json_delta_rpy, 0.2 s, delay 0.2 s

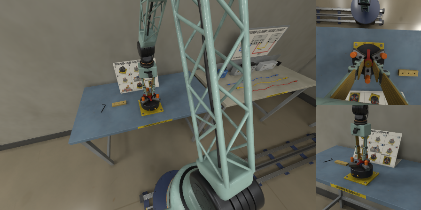R 708 89 171, 0 0 -100, 9 100 0, 37. Camera 56 190 745, 65 -17 -74, -26 -97 0

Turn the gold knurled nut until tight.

{"arm": {"position": {"x": 0.0, "y": -0.1, "z": 0.0}, "rotation": {"roll": 0.0, "pitch": 0.0, "yaw": 17.7}}}
